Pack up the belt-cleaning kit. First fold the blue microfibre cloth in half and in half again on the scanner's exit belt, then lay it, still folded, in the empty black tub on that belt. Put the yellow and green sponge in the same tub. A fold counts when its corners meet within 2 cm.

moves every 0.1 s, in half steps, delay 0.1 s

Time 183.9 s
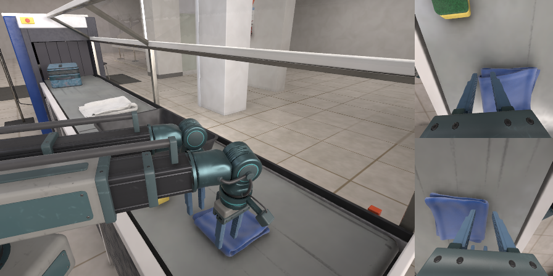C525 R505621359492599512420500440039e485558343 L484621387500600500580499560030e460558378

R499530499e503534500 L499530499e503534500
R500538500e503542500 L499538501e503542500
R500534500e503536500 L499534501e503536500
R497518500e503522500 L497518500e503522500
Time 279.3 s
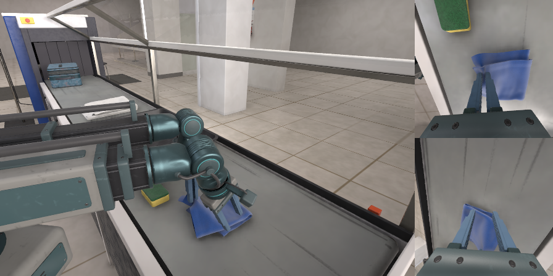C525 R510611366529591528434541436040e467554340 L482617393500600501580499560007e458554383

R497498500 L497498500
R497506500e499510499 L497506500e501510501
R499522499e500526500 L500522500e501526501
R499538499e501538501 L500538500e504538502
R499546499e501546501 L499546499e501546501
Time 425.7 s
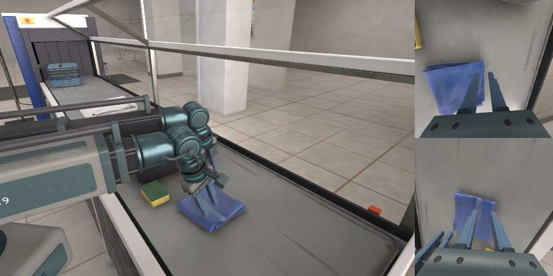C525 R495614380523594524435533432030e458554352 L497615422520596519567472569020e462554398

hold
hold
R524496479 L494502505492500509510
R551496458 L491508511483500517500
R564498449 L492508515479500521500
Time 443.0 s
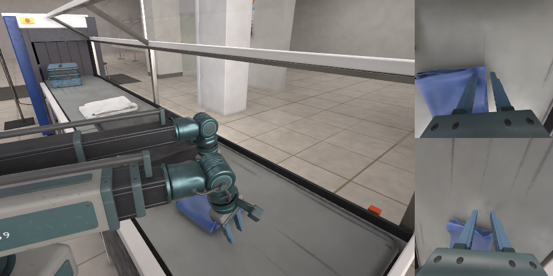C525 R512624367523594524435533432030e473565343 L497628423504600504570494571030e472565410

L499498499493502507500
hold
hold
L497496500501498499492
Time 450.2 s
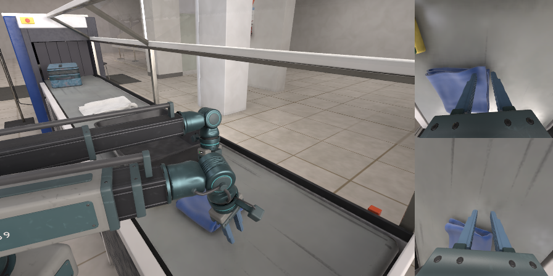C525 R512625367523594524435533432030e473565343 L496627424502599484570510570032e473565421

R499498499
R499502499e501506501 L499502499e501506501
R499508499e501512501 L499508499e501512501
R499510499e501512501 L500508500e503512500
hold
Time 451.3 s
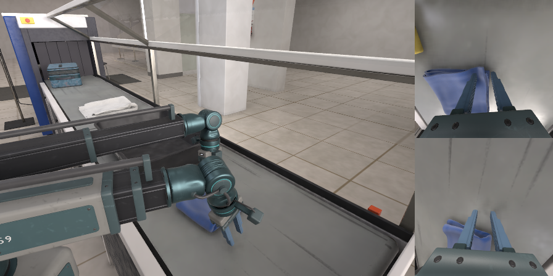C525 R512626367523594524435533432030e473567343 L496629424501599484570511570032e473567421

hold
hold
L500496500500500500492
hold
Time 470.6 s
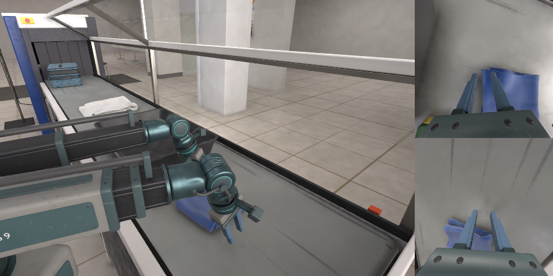C525 R512625367523594524435533432030e474566343 L490624428532593517581482445030e448566404

L499498499499500501500
L500506497491500511500
L501514499483500520500
L504514499481502524500
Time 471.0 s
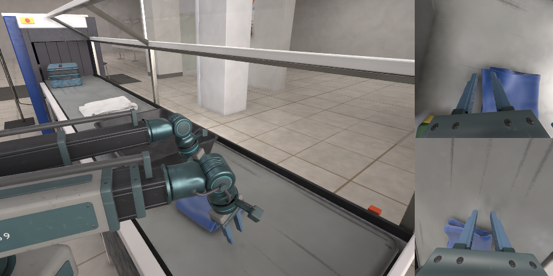C525 R512625367523594524435533432030e474566343 L490626428525596511583485446030e453566408

L503510497481502524500
L502504496483500520500
L500500497489500515500
L499498499
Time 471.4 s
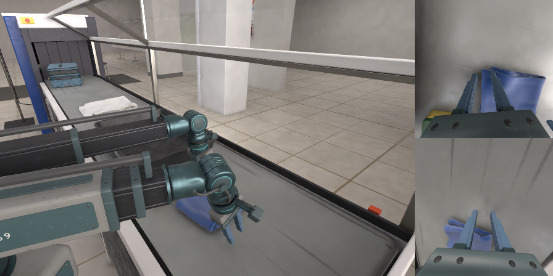C525 R512625367523594524435533432030e473566343 L491628427510599500584491446030e463566414

L499496499499500501500
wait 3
L499496499500500500492
hold
hold
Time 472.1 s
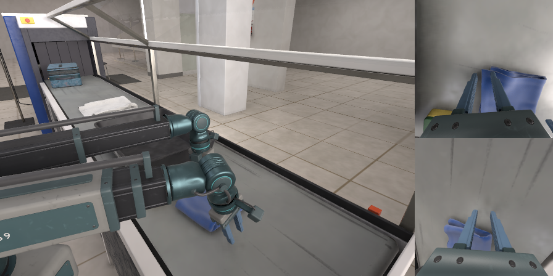C525 R512625367523594524435533432030e473566343 L491628427509600499584492447030e463566415

hold
L497496500500500500492
hold
L497496500500500500494
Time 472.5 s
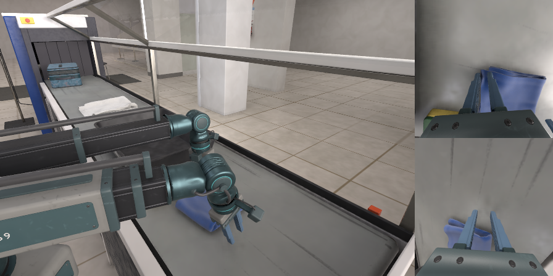C525 R512625367523594524435533432030e473566343 L491628427509600499584491447014e463566415

hold
L499496499500500500497
hold
L500496500500500500497
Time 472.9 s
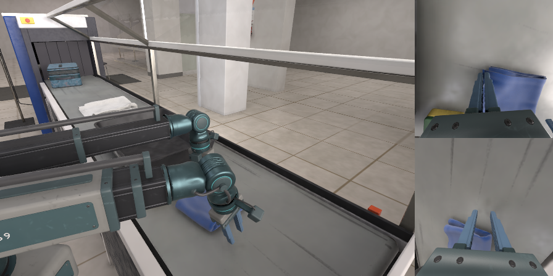C525 R512625367523594524435533432030e473566343 L491628427509600499584492447003e463566415

hold
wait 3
L499496499
L500496497
L502496496
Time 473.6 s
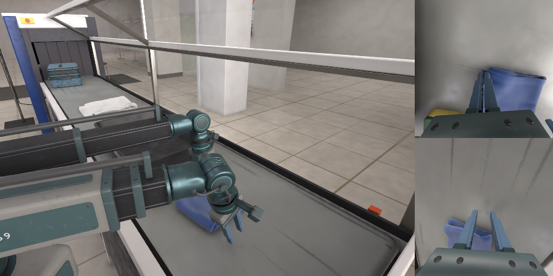C525 R512625367523594524435533432030e473566343 L491628427509600498584492447002e464566415

L502496496
hold
L501496499
hold
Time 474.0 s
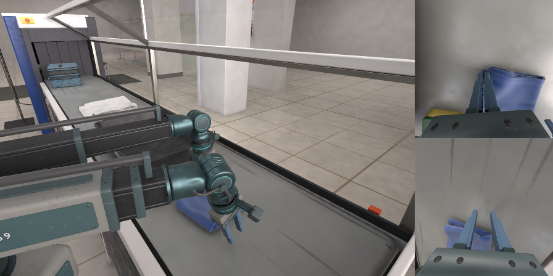C525 R512625367523594524435533432030e473566343 L492628427509600499584492447002e464566414

L499496499
hold
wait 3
L499494499510500491500
L499490499520500480500
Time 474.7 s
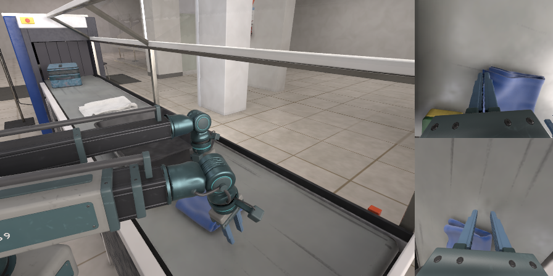C525 R512625367523594524435533432030e473566343 L492628427510600499584491447002e464566414

L497484497524500476500
L500480497524498476500
L502474496524498476500
L502472493524498476500
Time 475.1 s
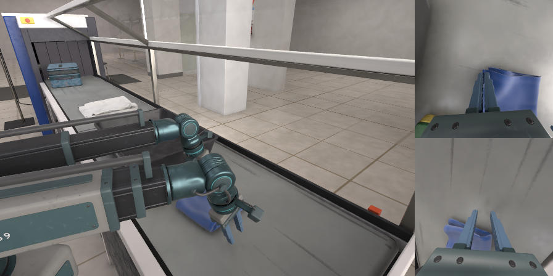C525 R512625367523594524435533432030e473566343 L492625426526595516583487445002e455566405

L507476486521498484500
L513482481517498493500
L514492482511498501500
L508498488505498506500
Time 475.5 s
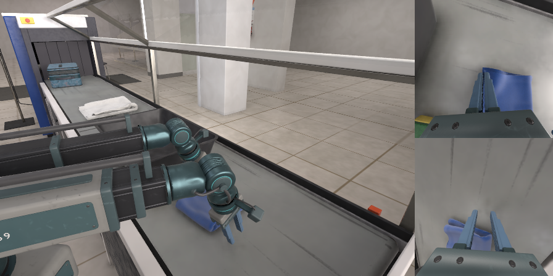C525 R512625367523594524435533432030e474566343 L494622423534589530582487444002e450566394

L505500493
L502498496500500503500
hold
hold
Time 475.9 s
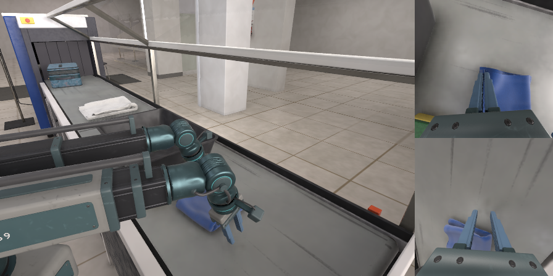C525 R512625367523594524435533432030e473566343 L495622422531590531583490445002e453566392

L488502511492502499500
L480508520483502499500
L482512519478502506500
L487514512480502510500
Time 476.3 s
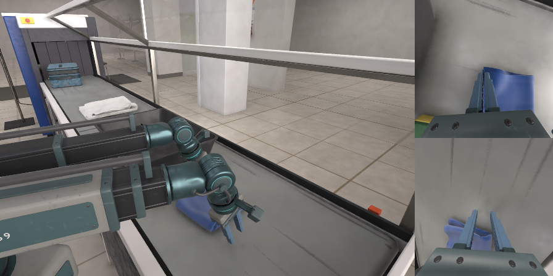C525 R512625367523594524435533432030e473566343 L493623425531592524582486445002e451566397

L494510505484502512500
L497506503490502509500
hold
L497498497500500503500
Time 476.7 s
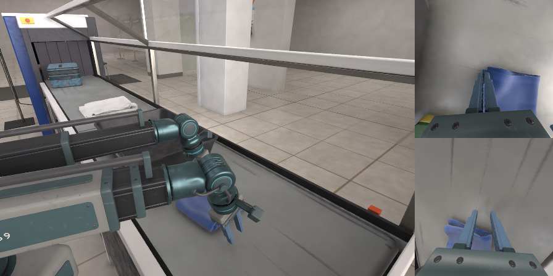C525 R512625367523594524435533432030e473566343 L492626426524596513583487445002e455566405

hold
L499496499500500500500
L499496501499500499529
hold
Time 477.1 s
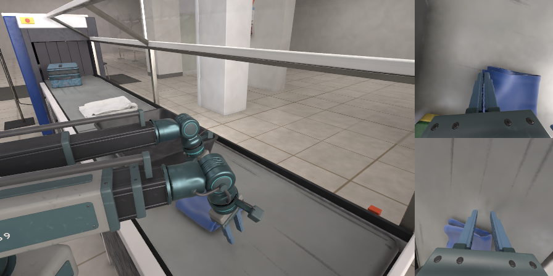C525 R512625367523594524435533432030e473566343 L492626426523596513583488445002e455566405

hold
hold
hold
hold
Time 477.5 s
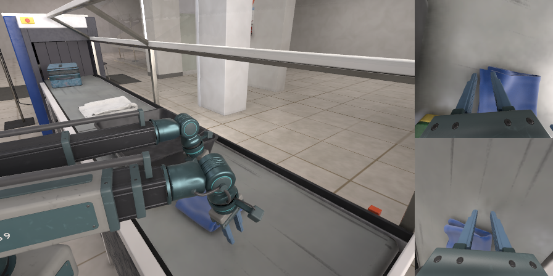C525 R512625367523594524435533432030e474566343 L492626426524596513583487445031e455566405

hold
hold
L493488504498502486500
L487480509495500473500
L485480510490490474500
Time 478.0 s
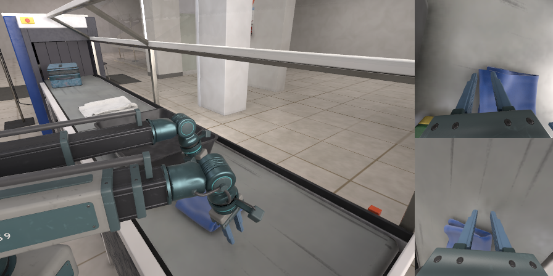C525 R512625367523594524435533432030e473566343 L491625427533594511581478445031e448566407

L494486508485480484500
L501492504484472490500
L501496501482468495500
L499496501482468497500
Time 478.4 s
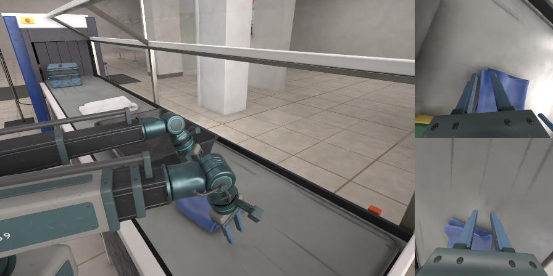C525 R512625367523594524435533432030e474566343 L490623428539592508586467461031e444566409

L499498501482468497500
L500496500482466497500
L501496501482466497500
L500498500482468497500
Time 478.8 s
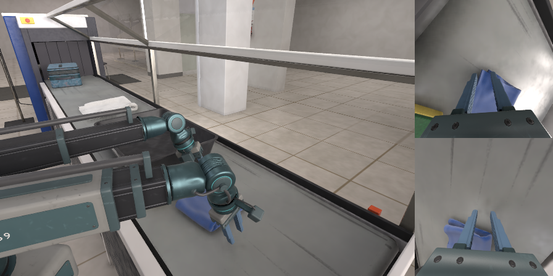C525 R512625367523594524435533432030e474566343 L491623429539592505592461489031e445566411

L500498500482468500500
L500498500482468500500
L500498500482468500500
L500496500482468500500
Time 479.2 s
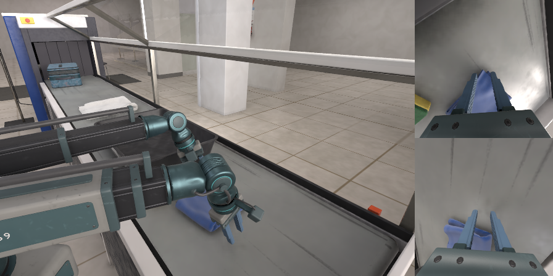C525 R512625367523594524435533432030e474566343 L491624429539592502591462517031e446566413

L500498500480470502500
L499498499479470503500
L499500499480470504500
L500500500481470506500
